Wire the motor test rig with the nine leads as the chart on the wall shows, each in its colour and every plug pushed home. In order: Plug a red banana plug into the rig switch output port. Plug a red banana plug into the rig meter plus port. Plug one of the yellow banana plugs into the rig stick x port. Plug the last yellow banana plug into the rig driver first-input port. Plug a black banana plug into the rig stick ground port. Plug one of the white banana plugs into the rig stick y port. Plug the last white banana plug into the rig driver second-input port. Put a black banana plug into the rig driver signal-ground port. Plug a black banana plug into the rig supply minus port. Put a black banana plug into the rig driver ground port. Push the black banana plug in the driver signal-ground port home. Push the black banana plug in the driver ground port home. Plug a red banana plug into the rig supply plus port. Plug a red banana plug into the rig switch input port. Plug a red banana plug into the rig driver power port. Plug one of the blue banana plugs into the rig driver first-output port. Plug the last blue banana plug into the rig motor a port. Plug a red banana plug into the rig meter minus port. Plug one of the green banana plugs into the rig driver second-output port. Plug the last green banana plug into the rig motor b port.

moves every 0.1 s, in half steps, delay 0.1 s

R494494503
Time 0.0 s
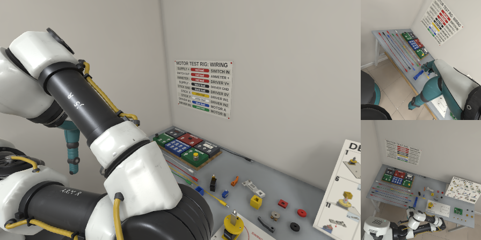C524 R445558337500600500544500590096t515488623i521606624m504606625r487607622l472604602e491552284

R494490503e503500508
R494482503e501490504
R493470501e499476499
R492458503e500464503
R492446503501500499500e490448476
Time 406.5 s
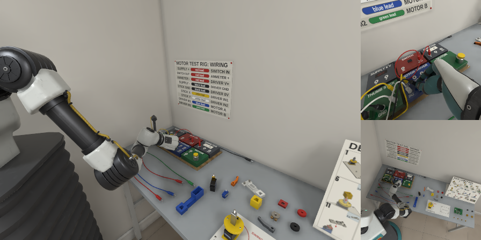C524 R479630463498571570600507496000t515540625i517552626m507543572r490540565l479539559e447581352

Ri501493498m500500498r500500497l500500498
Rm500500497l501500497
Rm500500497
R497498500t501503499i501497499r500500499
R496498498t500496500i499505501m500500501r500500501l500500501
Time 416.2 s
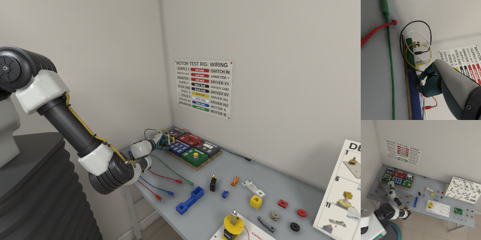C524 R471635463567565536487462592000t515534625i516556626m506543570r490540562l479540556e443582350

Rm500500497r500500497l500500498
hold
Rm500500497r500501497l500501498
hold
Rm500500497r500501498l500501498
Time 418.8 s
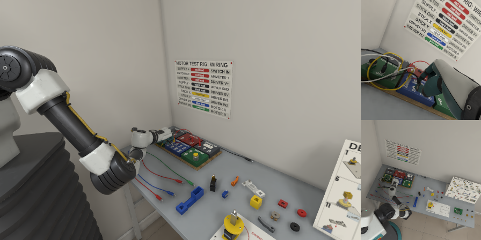C524 R475625462526586545567451555001t515534625i516555626m507545563r490543556l478542551e446581349

R511492501515520529500
R511490504515520529500
R510494502515520529500
R507496502515520529500
R507498502515520529500
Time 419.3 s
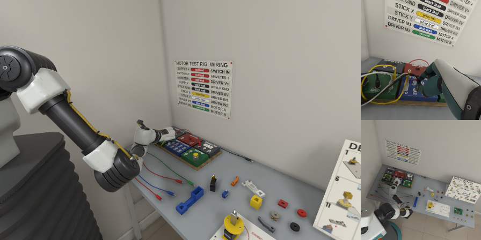C524 R477624463512584553586464536001t515534625i516555626m507545563r490543556l478542551e449579349

R507500505517522530500
R505502503517522530500
R504502502517520530500
R504502502515520529500
R501502502514518527500
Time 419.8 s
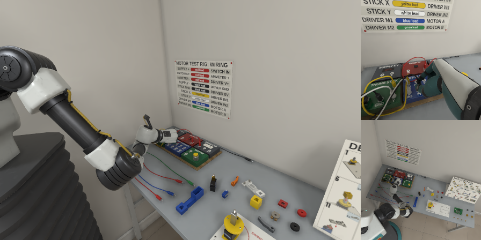C524 R479624464502577564597484516001t515534625i516555626m507545563r490543556l478542551e450579350

R501500502512518524500
R500498500508510517500
hold
hold
hold
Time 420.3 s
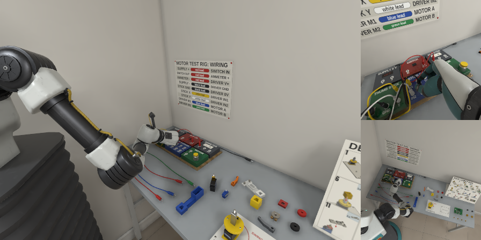C524 R479625464497571570600500505001t515534625i516555626m507545563r490543556l478542551e450578350

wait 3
R498506501501502502500
R498512501503502503500
R498514501
R498508501
R498506501
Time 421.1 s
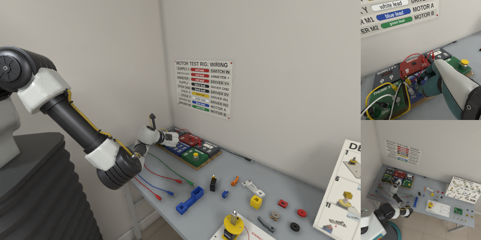C524 R479627464496570571600501504001t515534625i516555626m507545563r490543556l478542551e449579351

R498504501
R498506501
R498506501
hold
hold
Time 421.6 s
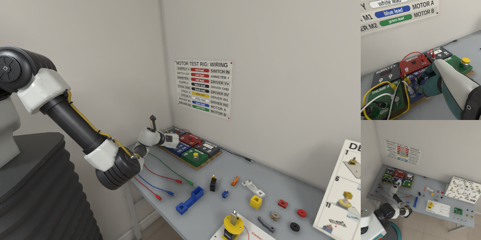C524 R479629465496570571600501504001t515534625i516555626m507545563r490543556l478542551e448580351

hold
hold
hold
R499500498
hold
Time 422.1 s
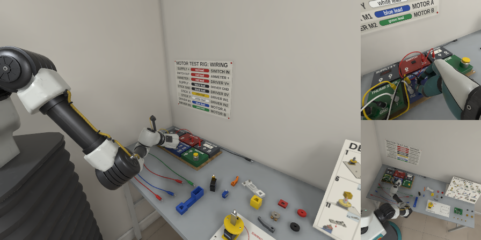C524 R479629465496570571600501504001t515534625i516555626m507545563r490543556l478542551e448580351

hold
R498498501
hold
hold
R498500501t500513496i502487495
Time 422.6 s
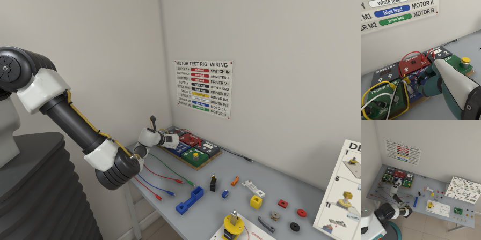C524 R479629464496570571600501504002t515534625i516555626m507545563r490543556l478542551e448580351

R498504501
R498506501
R498506501
R497508500
R497508500
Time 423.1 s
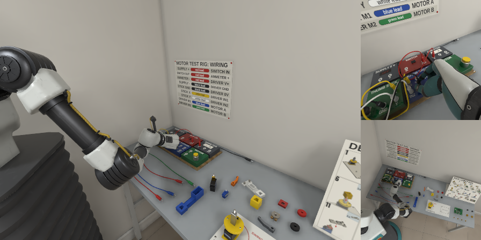C524 R479630465496570571600501504001t516534625i516555626m507545563r490543556l478542551e448580352

R497510500
R498506501
hold
hold
R499506498t500519494i503482493
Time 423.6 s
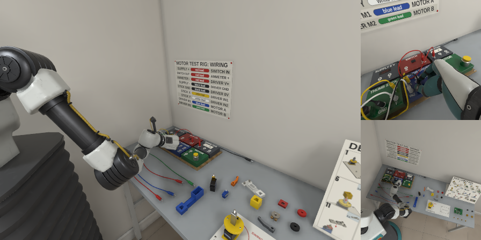C524 R479631465496570571600501504001t516534625i516555626m507545563r490543556l478542551e447581352

R497506497t501520493i504481492
R497508497t501521493
R497510497i504480492
R499514498
R499514498t500520493
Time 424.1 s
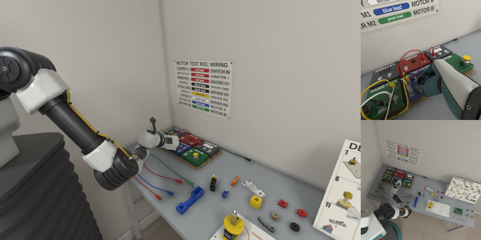C524 R479631464496570572600501504000t516535625i516555626m507545563r490543556l478542551e447581352

R499514498t499519493
R499514498
hold
hold
hold
R499504498t498510497i502490496
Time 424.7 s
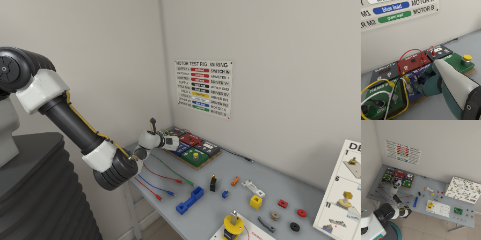C524 R479632465496570572600501504000t518536624i516554626m507545562r490543556l478542551e446581352

R497496500t501500500i500501500
R498496501t500498500i500502500
R499494498t500496500i499504500
R499476486499500496500t499490499i499512499m500500502r500499502l500499501
R500454472497500490500t498486499i499515499m500497504r500496503l501497503
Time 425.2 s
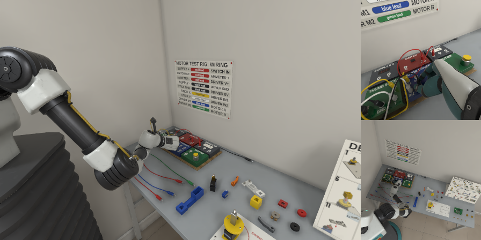C524 R479632464496570571600501504005t518532625i516558626m507545563r490543556l478542551e447581352

R505440462489502483500t497491500i499510500m500497506r500499505l500499504
R511436463477502480500t498498500m500500505r500499504l500499503
R516440466467504478500m500500506r500501505l501499506
R520446471462504479500m500501505r500499505
R523452474462504479500t500501500m500499503
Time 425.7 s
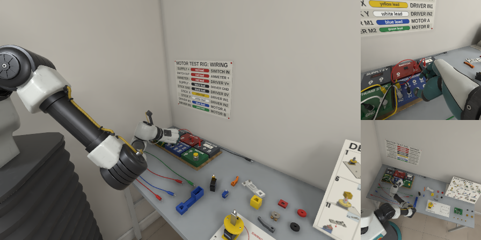C524 R483619455508581558599487503019t515523624i515570626m507543571r490541563l479539557e455575346

R526454474462504482500m499500502r500500502
R527456473462504485500r500500501
R527458473462504485500
R530462473460502486500m500501501
R531466472460504486500
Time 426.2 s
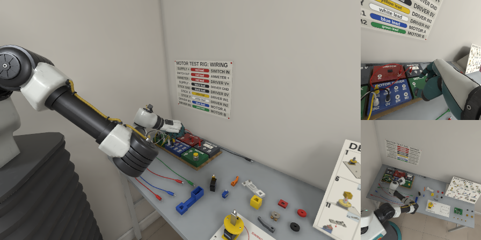C524 R490609447522593530597475507018t515523624i515570626m506543574r490540566l479539559e463568350

R535470470460504489500
R535476470460504489500
R539478469458504490500
R538482467458504493500
R539486466459504494500
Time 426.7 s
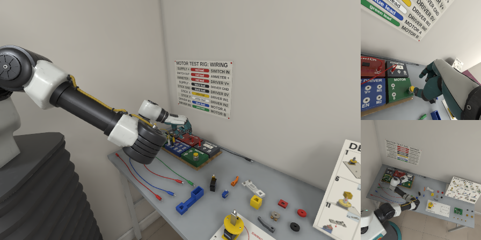C524 R500603438531595497594470513019t515523624i515570626m506544574r490540566l479539559e469562355

R541490465458504495500
R542492463459504497500
R544494462459502500500
R545496461460502501500
R547498460458502503500
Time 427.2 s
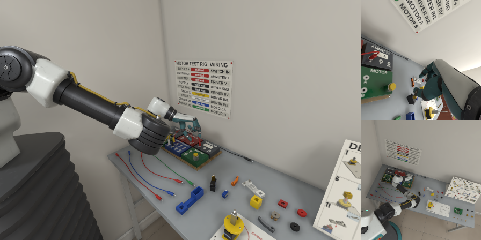C524 R511602426531587461594475522019t515523624i515570626m506544574r490540566l479539559e473556359

R547500460460502504500
R549502455458502505500
R550502454459502507500
R552502453459502507500
R554502452461500509500
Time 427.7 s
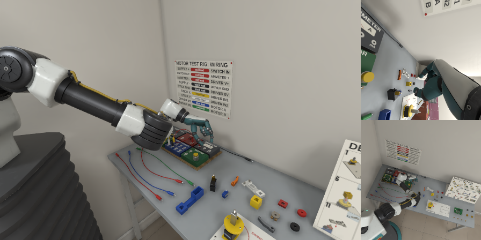C524 R523602416527572436596488526019t515523624i515570626m506544574r490540566l479539559e474555361

R554506449460500511500
R557506446462498513500
R559510445463498514500
R560510441464496516500
R560512441469496515500
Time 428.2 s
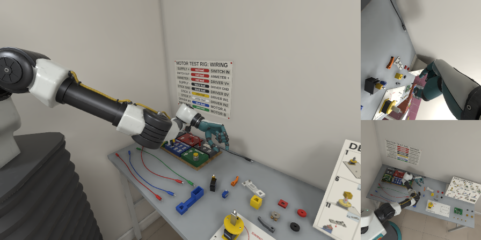C524 R537604402520550416596507527019t515523624i515570626m506544574r490540566l479539559e473556363

R554510446478496508500
R543506455488498502500
R523502471
hold
hold
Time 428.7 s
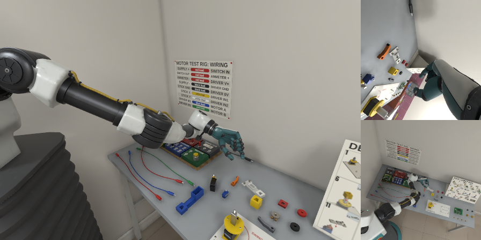C524 R548606391519539410595517527019t515523624i515570626m506544574r490540566l479539559e473555364

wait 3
R496494501
hold
hold
R496494498
hold
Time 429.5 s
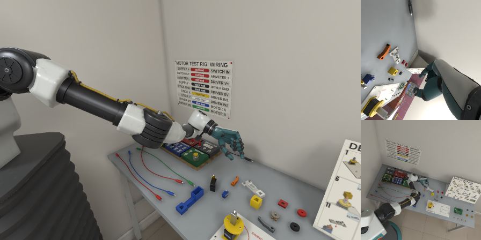C524 R547606391519539410595516528019t515523624i515570626m506544574r490540566l479539559e474555364

hold
B501497502
B502488509
B504477518
B506467525
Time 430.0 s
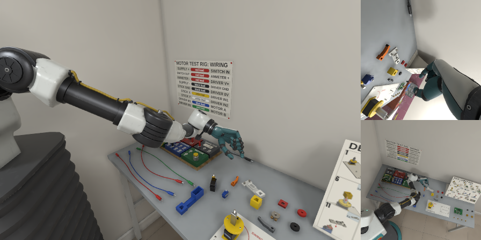C524 R548605393520540410595516528019t515523624i515570626m506544574r490540566l479539559e475555365

B507463527
B507465526
B505472521
B503484512
hold
